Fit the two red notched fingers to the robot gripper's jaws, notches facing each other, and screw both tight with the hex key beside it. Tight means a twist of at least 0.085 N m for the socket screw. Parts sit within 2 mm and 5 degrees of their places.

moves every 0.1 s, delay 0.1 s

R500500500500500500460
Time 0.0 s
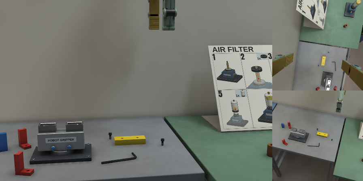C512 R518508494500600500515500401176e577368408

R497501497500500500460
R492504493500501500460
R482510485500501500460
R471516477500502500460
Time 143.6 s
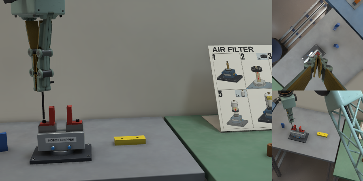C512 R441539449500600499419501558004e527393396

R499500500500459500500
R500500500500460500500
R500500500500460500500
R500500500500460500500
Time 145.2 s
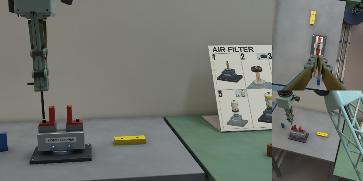C512 R441539448501600501522500402004e527394395

R500500500500460500500
R500500500500459500500
R500500500500459500500
R500500500500460500500
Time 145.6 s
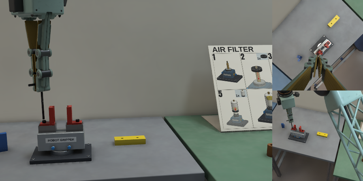C512 R441539448500600501574500433004e527393395

R501500500500460500500
R501500500500459500500
R501500500500459500500
R500501500500464500500
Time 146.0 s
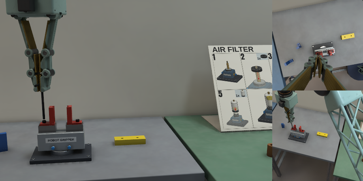C512 R441539448500600501599500489004e527393395

R500501500500479500500
R500500500500493500500
hold
hold
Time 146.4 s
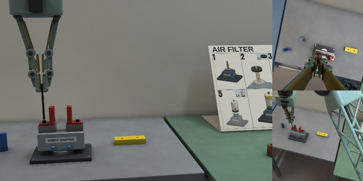C512 R441539448500600500597500524004e527393395

R500500500500500500500
R500502500
R500504500
R500504500
R500503500
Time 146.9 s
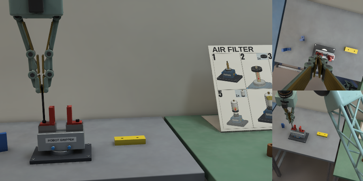C512 R441540448500600500597500524004e527394395

R500502500
hold
hold
R500500500500517500500
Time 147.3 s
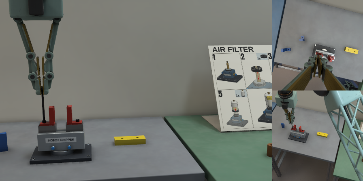C512 R441541448500600500597500524004e526394396

R500500500500533500500
R499501500500539500500
R499500500500539500500
R499500500500539500500
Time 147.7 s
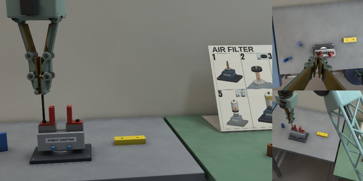C512 R441541448500600501597500477004e526394396

R500500500500539501500
R499500500500539501500
R499500500499540500500
R499500500499540500500
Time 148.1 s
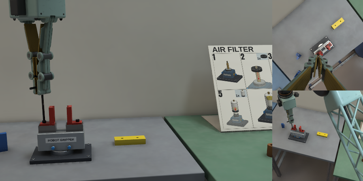C512 R441541448500600501573501431004e526394396

R499500500500539501500
R499500499500539501500
R499500500500540501500
R500500500500540500500
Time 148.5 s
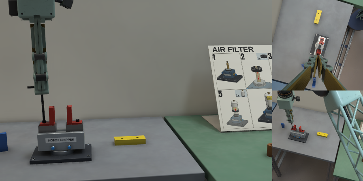C512 R441541449501600501520501402004e526394396

R500500500500539500500
R500501500500539501500
R500501501499540501500
R499501501499540500500
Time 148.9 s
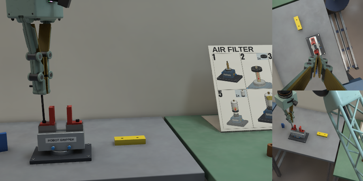C512 R441541449501600501454501411004e526394396

R499501500499539500500
R500501499500539500500
R501501499501540501500
R500501500500540500500
